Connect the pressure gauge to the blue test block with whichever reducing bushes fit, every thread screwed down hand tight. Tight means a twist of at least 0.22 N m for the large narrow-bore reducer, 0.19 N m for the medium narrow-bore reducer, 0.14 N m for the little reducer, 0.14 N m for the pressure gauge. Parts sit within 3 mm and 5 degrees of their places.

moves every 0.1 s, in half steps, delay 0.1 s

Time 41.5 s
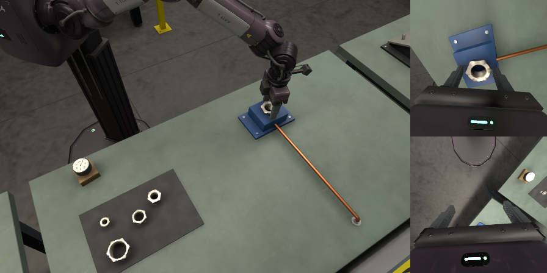C556 R340615367500600500594500466110e288549422 L553684401500600500526499403068e479577410

L499498503502404499500
L498498501500402500500
L499498503500402500500
L499498503500404500500
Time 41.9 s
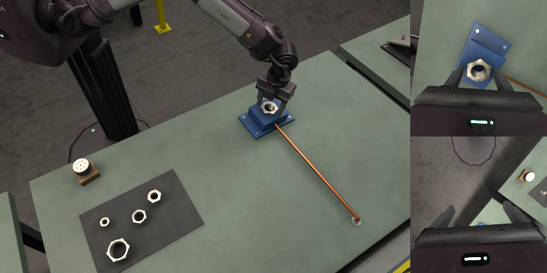C556 R340615367500600500594500466110e288549422 L553684400500600500585500448068e480577415

L499498503500404500500
L499498503500402500500
L499498503500424500500
L499498503500466500500
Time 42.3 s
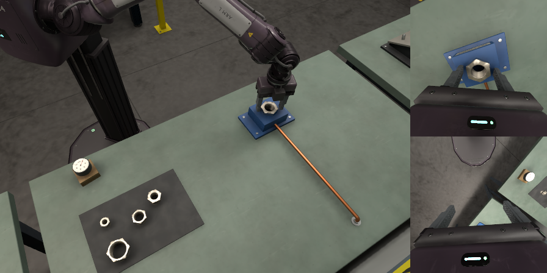C556 R340615367500600500594500466110e288549422 L553684401500600500598500521068e482580420

hold
hold
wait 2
L498500501
hold
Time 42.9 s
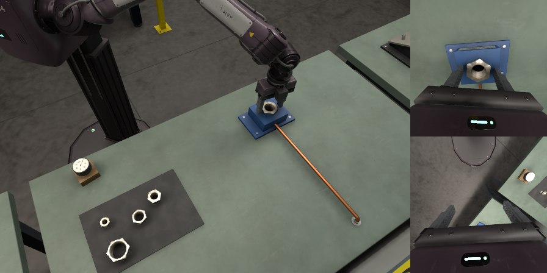C556 R340615367500600500594500466110e288549422 L554684401500600500594500535068e482580421

hold
hold
L497500503500500500460
L497500503500500500460
L499498503500500500460
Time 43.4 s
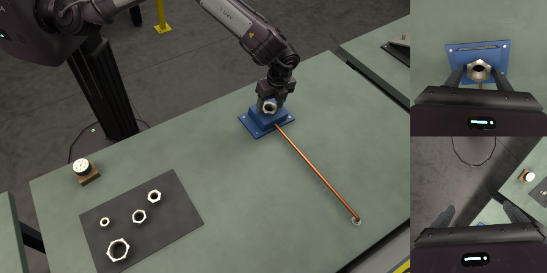C556 R340615367500600500594500466110e288549422 L553684400500600500594500535068e482580421

L499498503500500500460
L499498503500500500460
L499498503500500500490
L499498503500522500490
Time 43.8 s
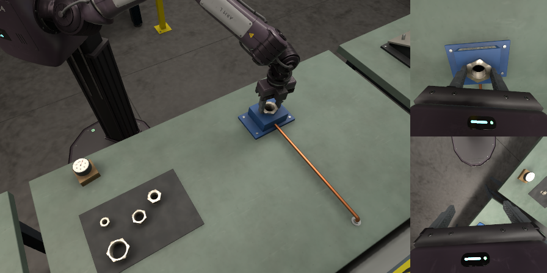C556 R340615367500600500594500466110e288549422 L553684400500600500594500535052e482581421

L499498503500564500490
L499498503500592500500
L499498503500598500500e493488471
L499498503500598500500
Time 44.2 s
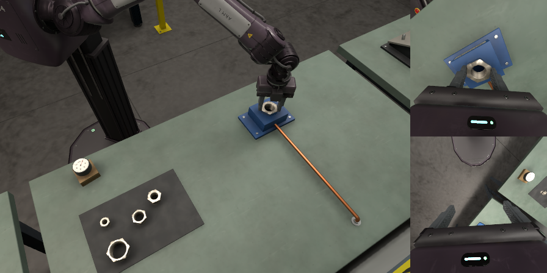C556 R340615367500600500594500466110e288549422 L553684400500600500599500484052e481579419

L499498503500598500500
L499498503500598500500
L499498503500600500500
L499498503500600500500
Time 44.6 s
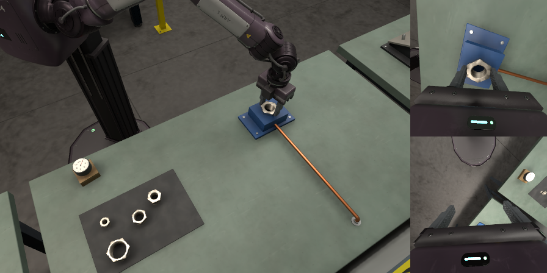C556 R340615367500600500594500466110e288549422 L553684400500600500560500420052e480577413

L499498503500598500500
L499498503500598500500
L499498503500598500500
L499496503500598500500
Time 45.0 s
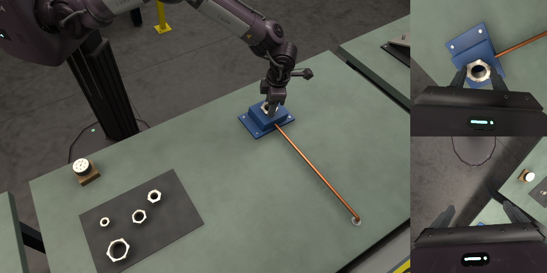C556 R340615367500600500594500466110e288549422 L553685400500600500497500400052e479577408

L499496503500598500500
L499496503500600500500
L499496503500600500500
L499496503502598499500e505528474
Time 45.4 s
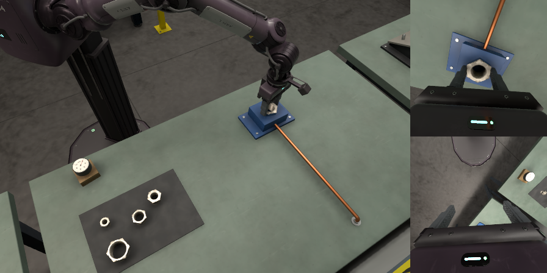C556 R340615367500600500594500466110e288549422 L553685400500600499428500430052e479580403

L499496503502598499500
L499496503502598499500
L499496503502598499500
L499496503502600499500
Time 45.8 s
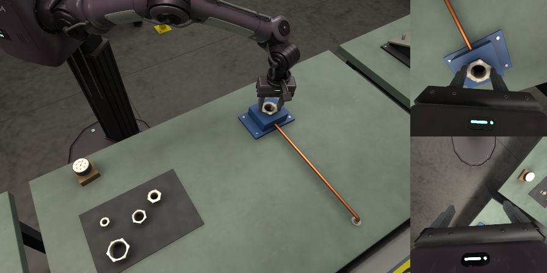C556 R340614367500600500594500466110e288549422 L553685400500600499400500500052e480585398

L499496503502600499500
L499496503500598500500
L499496503500598500500
L499496503500590500500
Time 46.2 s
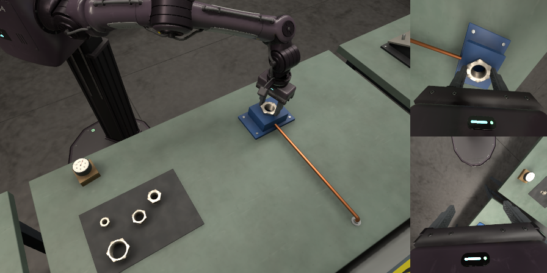C556 R340615367500600500594500466110e288549422 L553685400500600500435500576052e481591395

L499496503500576500500
L499496503500560500500
L499496503499544498500
L498496501499528498500
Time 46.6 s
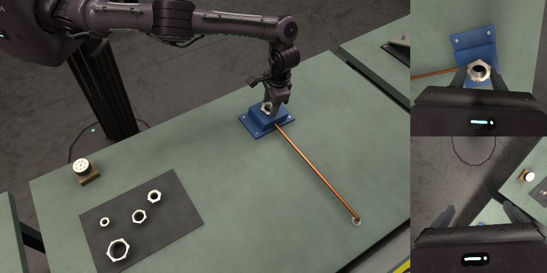C556 R340615367500600500594500466110e288549422 L553685400500600500479500598052e481595393

hold
L499496503500506500500
L499496503
hold
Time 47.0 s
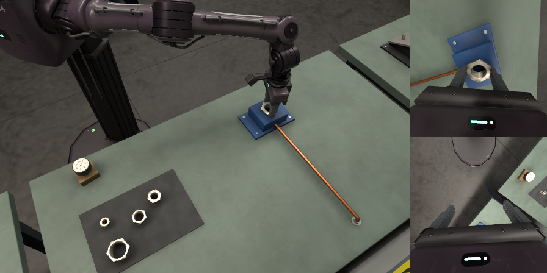C556 R340615367500600500594500466110e288549422 L553685400500600500489500599052e481595393

L499496503500506500516
hold
hold
hold
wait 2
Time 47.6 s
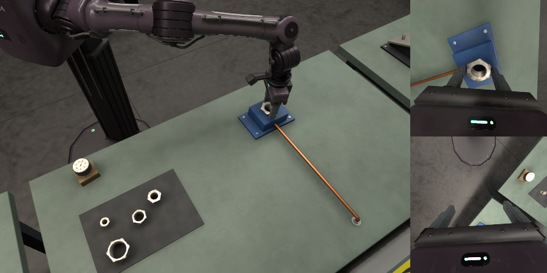C556 R340615367500600500594500466110e288549422 L554684400500600500490500599067e481595393

hold
hold
hold
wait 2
L496480501499482498500
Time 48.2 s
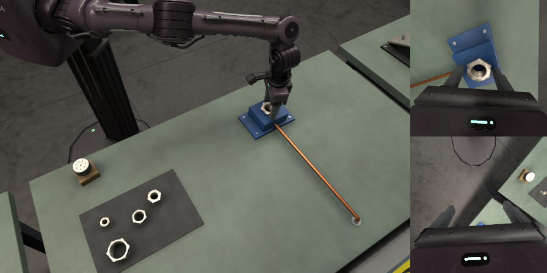C556 R340615367500600500594500466110e288549422 L554685400500600500491500600068e481595393

L493460498499462498489e488462498
L474454484500442500500
L453460467500428500500
L435474448500424500500
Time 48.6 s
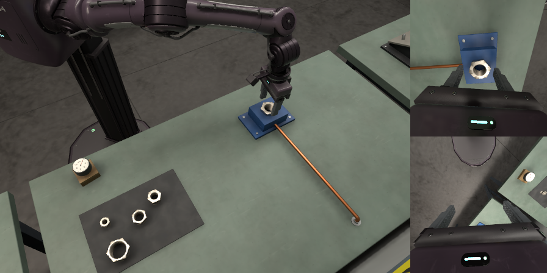C556 R340614367500600500594500466110e288549422 L550677398500600500458500591067e478587391

L420490435500424500500
L415498432500424500500
L416500434498424501500
L419502435498424501500
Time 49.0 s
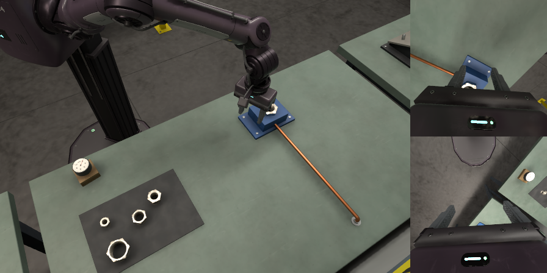C556 R340615367500600500594500466110e288549422 L533675383501600500414501551057e464574380

L419502435500424500500
L416500434500424500500
L419500435498428501500
L437500450498442501500
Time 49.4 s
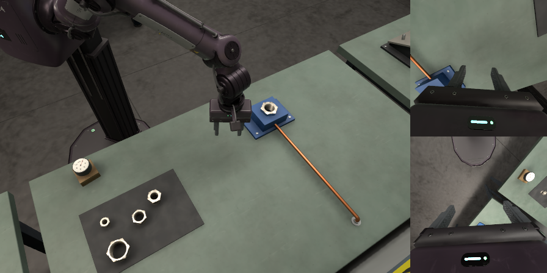C556 R340615367500600500594500466110e288549423 L514676368501600500400501495057e451563377

L456500464500456500500e489478515
L462500470501462502500e510470548
L460498470500464500500e521470558
L446498461500454500500e517478549
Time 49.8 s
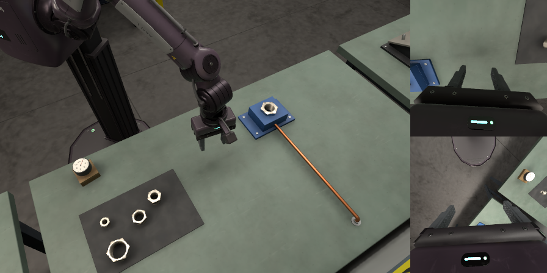C556 R340615367500600500594500466110e288549422 L504677359500600500408500461057e447556382

L429500444500436500500e523490542
L419502435500426500500e538504543
L418502433500424500500e554520539
L419502435499424498500e566540526
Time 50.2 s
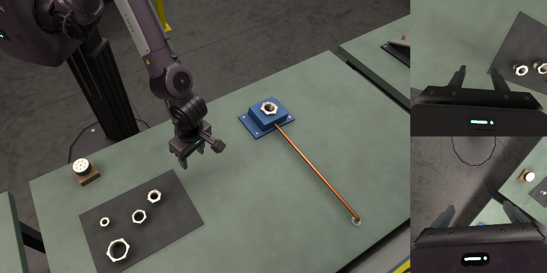C556 R340615367500600500594500466110e288549422 L488677345500600500438500422057e453553394

L419502435499424498500e556548501
L425504439500422500500
L429510446502422499500
L445518457500428500500
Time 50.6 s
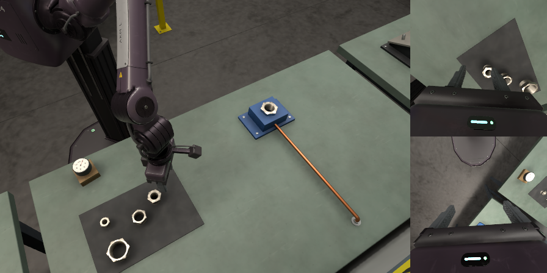C556 R340614367500600500594500466110e288549422 L471678331500600500493500400057e464562395

L461522472500434500500
L480520487500448500500
L492516497498464501500
L498508501498480501500
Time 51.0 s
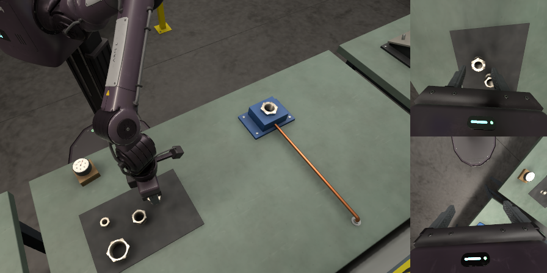C556 R340615367500600500594500466110e288549423 L464683325500600500537500407057e468570389

L497502503
hold
L499498503
hold
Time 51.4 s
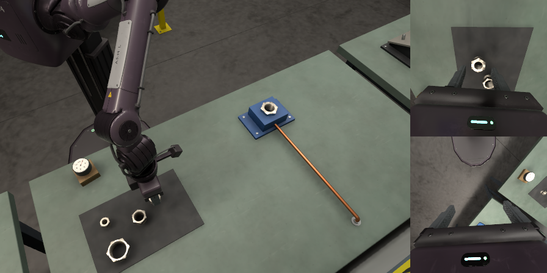C556 R340614367500600500594500466110e288549423 L463684325500600500543500410057e469572389

L500510504
L500526504500498500500
L499532503
L497532503500498500500
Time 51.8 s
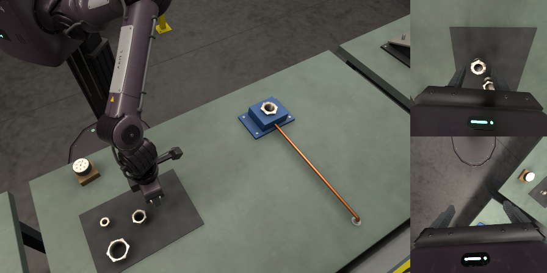C556 R340614367500600500594500466110e288549423 L464687325500600500543500410057e470574388

L499524503e498514484
L499516503
hold
L498502505
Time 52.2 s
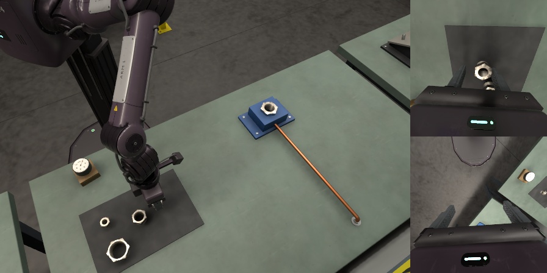C556 R340615367500600500594500466110e288549423 L464693324500600500544500410057e470577385

hold
L498500505500500500460
L498498505500500500460
L498498507500500500460
hold
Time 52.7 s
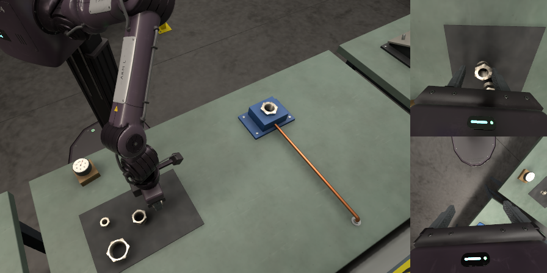C556 R340615367500600500594500466110e288549423 L464693324500600499544499410057e470577385

L496498506502500499460
L496498506503500501461
hold
hold
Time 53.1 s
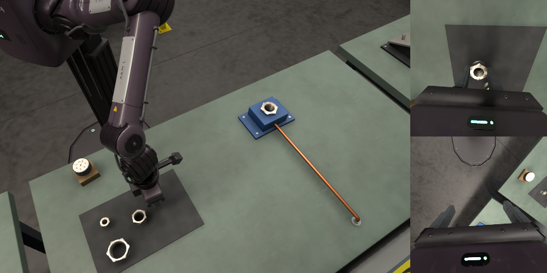C556 R340614367500600500594500466110e288549423 L463693325500600500544500410037e470577385

L501478502
L501456504499498498500
L503434507497484499500
L510420513498468501500
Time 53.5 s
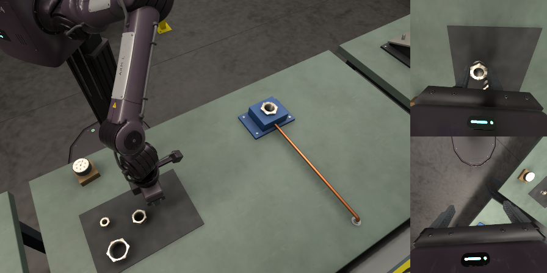C556 R340615367500600500594500466110e288549423 L464691324500600500544500410037e470575387

L525426527500462500500
L546440540502462499500e501472547
L562460555502462499500e503476552
L575476565500462500500e507484555
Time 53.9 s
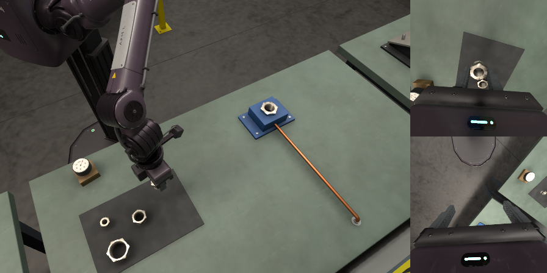C556 R340614367500600500594500466110e288549423 L469674330500600500567500426037e470568398

L578488568500464500500e508490553
L579494570500462500500e508494546
L579496570500462500500
L579496570500462500500
